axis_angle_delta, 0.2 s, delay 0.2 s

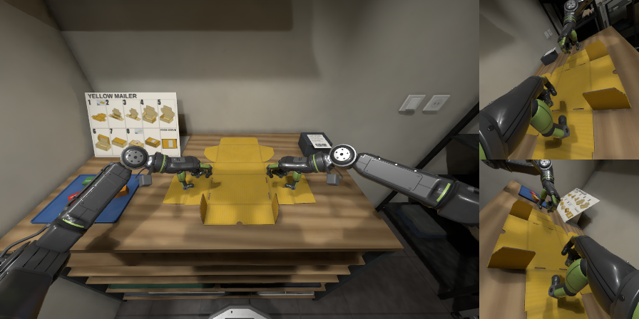R 500 -139 62, 2 34 -94, 41 85 32, 31, tips 16 15 107, 16 78 108, 6 44 74, -10 40 66, -22 39 60. L 498 139 64, 4 -34 -94, -41 85 -32, 30, tips 16 -15 107, 16 -78 108, 7 -43 74, -10 -40 66, -21 -39 60. Base. Head 0 40. Camera 108 0 502, 77 0 -64, 0 -100 0

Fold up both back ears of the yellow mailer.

right position: 8.6 -3.0 -1.7; rotation: -0.85 -0.12 0.51 8.5; gripper: 3.1; thumb: 0.0 0.0 0.0; index: 0.0 0.0 0.0; middle: 0.0 0.0 0.0; ring: 0.0 0.0 0.0; little: 0.0 0.0 0.0
left position: 8.6 3.2 -1.6; rotation: 0.87 -0.07 -0.49 8.4; thumb: 0.0 0.0 0.0; index: 0.0 0.0 0.0; middle: 0.0 0.0 0.0; ring: 0.0 0.0 0.0; little: 0.0 0.0 0.0
base: 0.0 0.0 0.0
